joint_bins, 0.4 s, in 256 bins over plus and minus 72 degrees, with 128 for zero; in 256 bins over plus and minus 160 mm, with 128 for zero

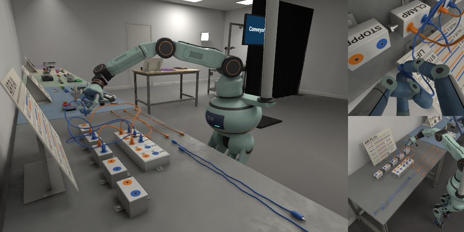R joints 24 63 48 66 62 -108, 737 -130 129, 53 61 -58, 37 46 81, 18, tips 0 29 102, 11 -2 142, -11 -2 142. Torso joints 286. Base. Camera 904 837 390, -53 -80 -30, -83 55 1

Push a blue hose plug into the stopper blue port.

127 135 122 129 128 128 6 128 128 128 128 128 128 128 128 128 128 128 128 128
